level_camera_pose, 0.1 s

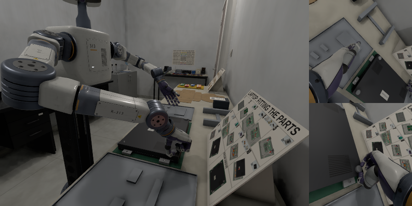R 92 362 496, 3 100 1, 85 -3 52, 6, tips 11 32 107, 19 61 108, 7 45 70, -10 41 63, -22 40 56. L 106 270 965, 1 50 -86, -70 -61 -37, 30, tips 56 -104 74, 27 -143 97, 4 -154 102, -18 -145 97, -40 -123 85. Base. Camera 380, 1 30 95, 100 -3 0
R523590374503600501585497552006t500500500i500500500m500500500r500500500l500500500 L526568491501550414430439463030t500500500i500500500m500500500r500500500l500500500 B500500500

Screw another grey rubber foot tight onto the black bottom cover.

R522591375502600501585498552013t509496499i499506500r500500499l500500499 L526567492501550414430439463029t501500500m500501501
